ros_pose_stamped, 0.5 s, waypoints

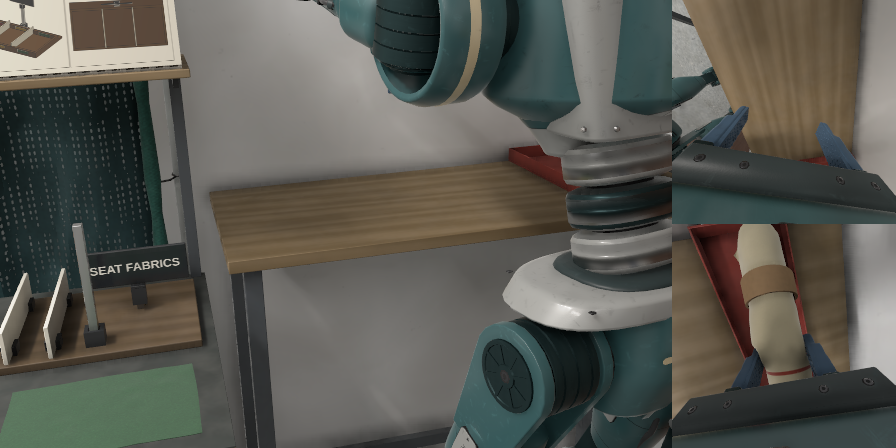R 499 -403 116, 2 -26 -96, -19 -95 25, 52. L 531 -1 231, -1 -2 -100, 82 -58 0, 95. Base. Camera -662 630 427, 87 -36 -33, -40 -92 -4
right_pose: {position: {x: 0.4992, y: -0.4032, z: 0.1156}, orientation: {x: 0.987, y: -0.094, z: 0.024, w: 0.131}}
right_gripper: {position: 0.0521}
left_pose: {position: {x: 0.5309, y: -0.0007, z: 0.2308}, orientation: {x: 0.887, y: 0.461, z: -0.011, w: 0.005}}
left_gripper: {position: 0.0949}
base: {forward: 0.0000, left: 0.0000, turn_left: 0.000}

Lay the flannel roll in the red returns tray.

right_pose: {position: {x: 0.4988, y: -0.4020, z: 0.0856}, orientation: {x: 0.987, y: -0.090, z: 0.025, w: 0.131}}
right_gripper: {position: 0.0426}
left_pose: {position: {x: 0.5303, y: -0.0001, z: 0.2311}, orientation: {x: 0.887, y: 0.461, z: -0.011, w: 0.006}}
base: {forward: 0.0001, left: 0.0000, turn_left: 0.000}
